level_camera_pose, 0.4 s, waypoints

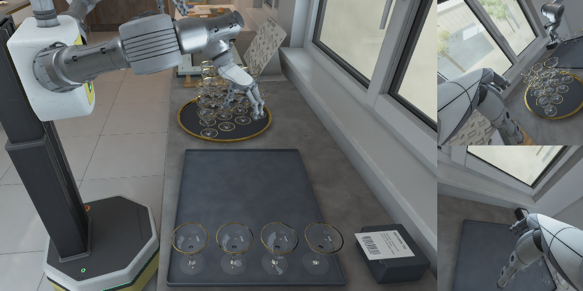R 76 459 849, 0 100 0, 82 0 -57, 104, tips 9 -10 133, 25 113 135, 6 112 136, -11 113 131. L -211 319 1479, 29 95 -13, -87 31 38, 104, tips 9 10 133, 25 -112 135, 6 -113 135, -11 -113 131. Base. Camera 704, 0 58 81, 100 0 0
R519615462500600500582500443104t500500500i500500500m500500500r500500500 L447580620529595487413531538104t500500500i500500500m500500500r500500500 B500500500

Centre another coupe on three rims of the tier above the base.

R536617426501600501579500439104t500500501r500499500
